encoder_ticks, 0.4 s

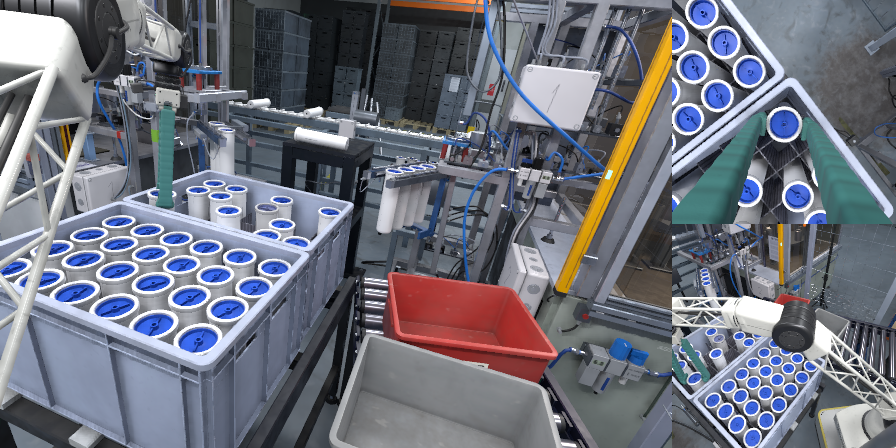R joints -72 43 53 5 85 71, 341 983 94, -10 0 -99, 0 100 0, 77. Torso joints 245. Camera 314 -148 513, 44 80 -41, 89 -44 11
1230,2542,2656,2110,3016,2859,77,245

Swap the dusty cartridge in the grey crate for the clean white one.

1230,2543,2667,2111,3005,2857,66,245
